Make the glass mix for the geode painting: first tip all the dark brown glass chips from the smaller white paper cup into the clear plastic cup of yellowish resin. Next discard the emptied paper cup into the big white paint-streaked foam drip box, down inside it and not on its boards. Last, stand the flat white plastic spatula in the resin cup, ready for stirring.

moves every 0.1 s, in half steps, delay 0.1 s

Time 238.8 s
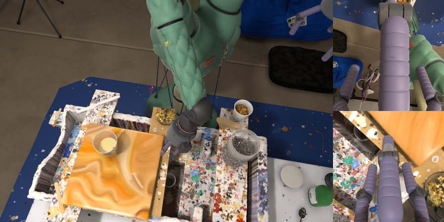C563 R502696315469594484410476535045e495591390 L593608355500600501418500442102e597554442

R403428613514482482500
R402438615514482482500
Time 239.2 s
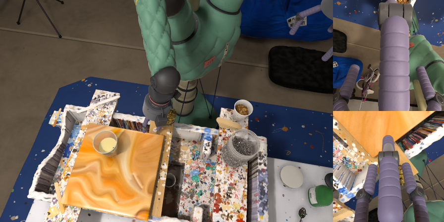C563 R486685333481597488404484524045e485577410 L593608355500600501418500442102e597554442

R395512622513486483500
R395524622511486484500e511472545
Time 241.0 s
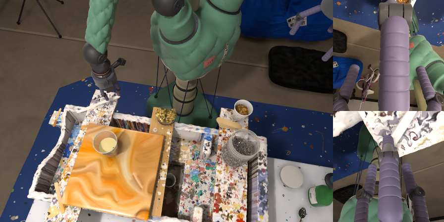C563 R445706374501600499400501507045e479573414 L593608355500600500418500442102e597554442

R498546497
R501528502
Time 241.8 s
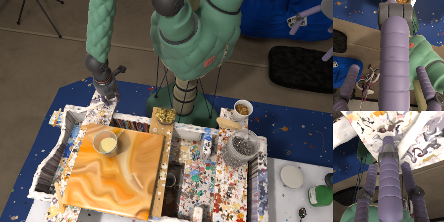C563 R444714373501600499400501508043e474579409 L593608355500600500418500442102e597554442

R502498503498500501469
R502498503
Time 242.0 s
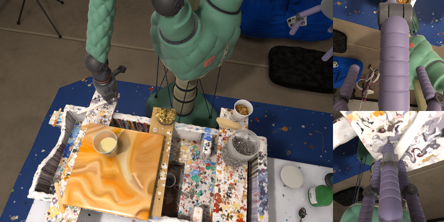C563 R444714373500600499400501508023e474579409 L593608355500600500418500442102e597554442

hold
hold
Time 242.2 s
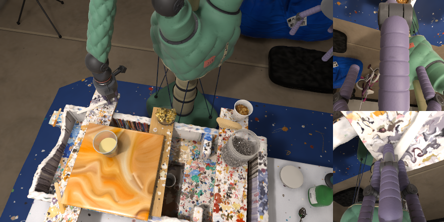C563 R444714373500600499400500508022e474579409 L593608355500600501418500442102e597554442

hold
hold
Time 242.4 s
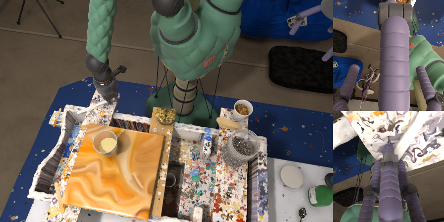C563 R444714373500600499400500508022e474579409 L593608355500600501418500442102e597554442

R499468503
R500440504e526474526
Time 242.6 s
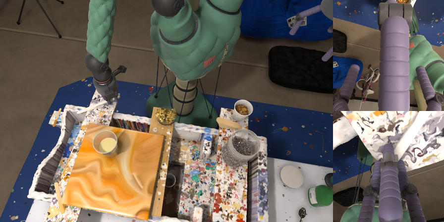C563 R444714373500600499400500508022e474579409 L593608355500600501418500442102e597554442

R499418503e534460535
R500422504e533466534
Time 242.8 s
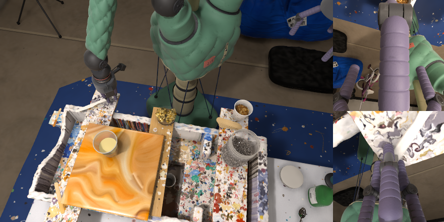C563 R444708373500600498400500508022e476576411 L593608355500600501418500442102e597554442

R500446504
R499470503
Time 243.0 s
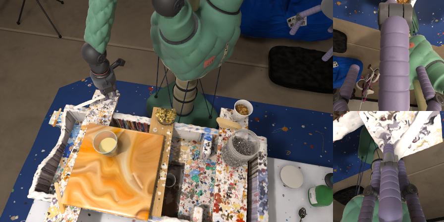C563 R444702373500600498400500508022e479573415 L594608355500600500418500442102e597554442

hold
hold
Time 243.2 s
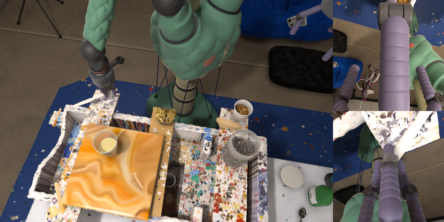C563 R444700373500600498400500508022e481572416 L593608355500600500418500442102e597554442

hold
hold
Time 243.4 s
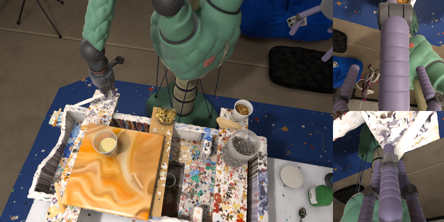C563 R444700373500600499400500508022e481571416 L593608355500600501418500442102e597554442

R506476487498506489500
R512452467498514478500
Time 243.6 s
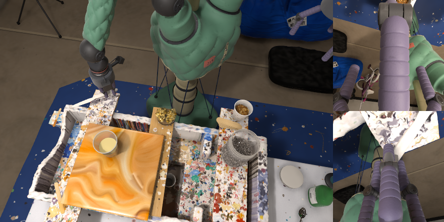C563 R444700373500600499400501508022e481571416 L593608355500600501418500442102e597554442

R521420440497524464500
R528400424497532454500
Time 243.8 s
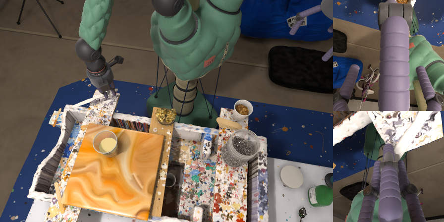C563 R445695370507600498401507513022e480571416 L593608355500600500418500442102e597554442

R532386412496536448500
R533378406494538445500
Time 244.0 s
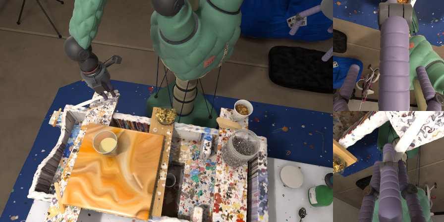C563 R447687363519598496405520522022e479569414 L593608355500600500418500442102e597554442

R534376403493538443500
R534374403493538443500
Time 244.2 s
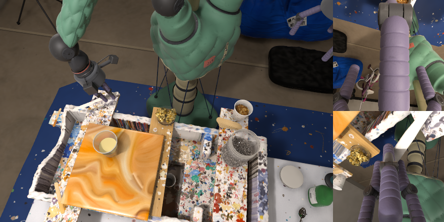C563 R450677355534594492412534532022e477567412 L593608355500600500418500442102e597554442

R534374403494538442500
R534376403494538442500
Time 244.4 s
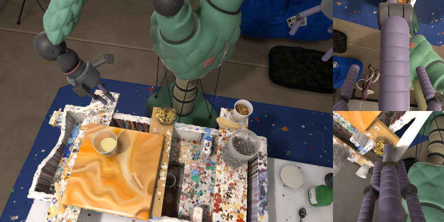C563 R453667347547587486423548541022e475567410 L593608355500600500418500442102e597554442

R529388404494538442500
R522406404493540440500
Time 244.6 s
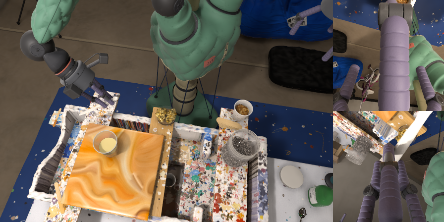C563 R455657338558579479436560548022e472566408 L593608355500600500418500442102e597554442

R515428403493540440500
R509448405493540440500
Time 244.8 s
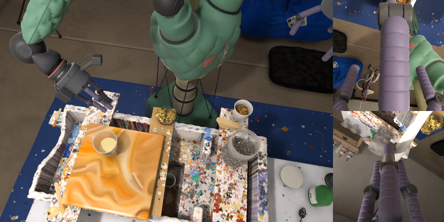C563 R457650330568568471453570554022e470567405 L593608355500600500418500442102e597554442

R506460407494540442500
R504466412494540445500
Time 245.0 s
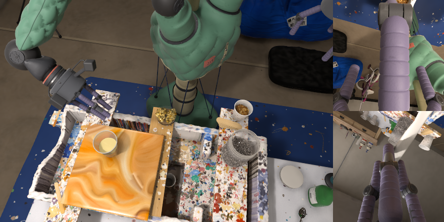C563 R458646322574555462472577557022e466569402 L593608355500600500418500442102e597554442

R502470428495534454500
R501476445495526465500
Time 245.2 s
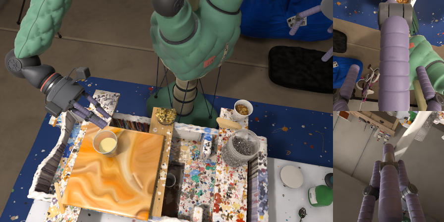C563 R458643314577543453490581558022e463572399 L593608355500600500418500442102e597554442

R501484468496516479500
hold
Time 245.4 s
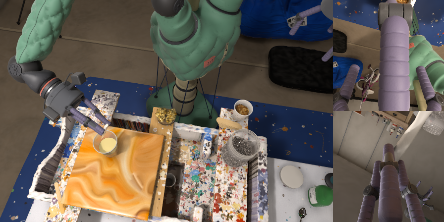C563 R458641309578535447502582557022e462574397 L593608355500600500418500442102e597554442

hold
hold
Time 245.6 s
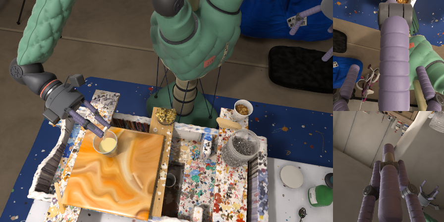C563 R458641308577532446506582557022e461574396 L593608355500600500418500442102e597554442

hold
R502526503501500502500e495520492
